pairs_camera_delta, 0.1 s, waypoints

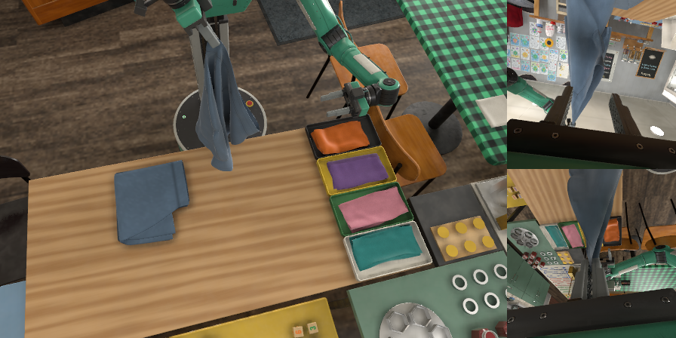R -94 -300 803, 43 42 80, -21 -82 54, 3. L 243 -208 1136, -97 23 -6, 24 89 -39, 52. Base. Camera 1293, 3 -41 -91

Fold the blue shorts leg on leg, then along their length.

R: position x=-1 y=+0 z=-1 rotation rx=+0.0 ry=+0.0 rz=-0.1 grip=-2 | L: position x=-65 y=+43 z=-6 rotation rx=-1.0 ry=-4.1 rz=+9.0 grip=-1 | base forward=+0 left=+0 turn_left=+0.0
